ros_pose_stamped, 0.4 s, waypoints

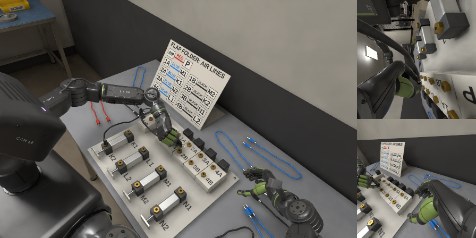R 468 -333 158, -11 67 -73, 99 17 1, 60, tips 15 10 125, 21 84 125, 4 85 125, -12 85 122, -28 87 110. L 498 -39 95, 30 -75 -59, 91 42 -7, 0, tips 17 -38 124, 17 -57 125, 7 -44 67, -10 -42 59, -21 -41 54. Base. Camera 15 -362 826, 58 40 -71, 61 -79 6
right_pose: {position: {x: 0.4683, y: -0.3327, z: 0.1579}, orientation: {x: -0.599, y: -0.712, z: -0.239, w: 0.278}}
right_gripper: {position: 0.0597}
right_thumb: {thumb_x: 0.0150, thumb_y: 0.0097, thumb_z: 0.1246}
right_index: {index_x: 0.0208, index_y: 0.0844, index_z: 0.1254}
right_middle: {middle_x: 0.0041, middle_y: 0.0845, middle_z: 0.1253}
right_ring: {ring_x: -0.0124, ring_y: 0.0852, ring_z: 0.1216}
right_little: {little_x: -0.0279, little_y: 0.0869, little_z: 0.1096}
left_pose: {position: {x: 0.4980, y: -0.0386, z: 0.0948}, orientation: {x: 0.469, y: 0.758, z: -0.270, w: 0.364}}
left_gripper: {position: 0.0000}
left_thumb: {thumb_x: 0.0168, thumb_y: -0.0376, thumb_z: 0.1238}
left_index: {index_x: 0.0165, index_y: -0.0568, index_z: 0.1251}
left_middle: {middle_x: 0.0068, middle_y: -0.0439, middle_z: 0.0669}
left_ring: {ring_x: -0.0103, ring_y: -0.0421, ring_z: 0.0592}
left_little: {little_x: -0.0212, little_y: -0.0408, little_z: 0.0536}
base: {forward: 0.0000, left: 0.0000, turn_left: 0.000}

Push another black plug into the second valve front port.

right_pose: {position: {x: 0.4684, y: -0.3327, z: 0.1579}, orientation: {x: -0.599, y: -0.712, z: -0.239, w: 0.278}}
right_gripper: {position: 0.0599}
right_thumb: {thumb_x: 0.0152, thumb_y: 0.0096, thumb_z: 0.1246}
right_index: {index_x: 0.0208, index_y: 0.0841, index_z: 0.1254}
right_middle: {middle_x: 0.0041, middle_y: 0.0847, middle_z: 0.1253}
right_ring: {ring_x: -0.0125, ring_y: 0.0853, ring_z: 0.1216}
left_pose: {position: {x: 0.4981, y: -0.0389, z: 0.0960}, orientation: {x: 0.434, y: 0.792, z: -0.268, w: 0.335}}
left_thumb: {thumb_x: 0.0178, thumb_y: -0.0506, thumb_z: 0.1188}
left_index: {index_x: 0.0185, index_y: -0.0438, index_z: 0.1201}
left_middle: {middle_x: 0.0068, middle_y: -0.0439, middle_z: 0.0636}
left_ring: {ring_x: -0.0103, ring_y: -0.0431, ring_z: 0.0572}
left_little: {little_x: -0.0212, little_y: -0.0418, little_z: 0.0516}
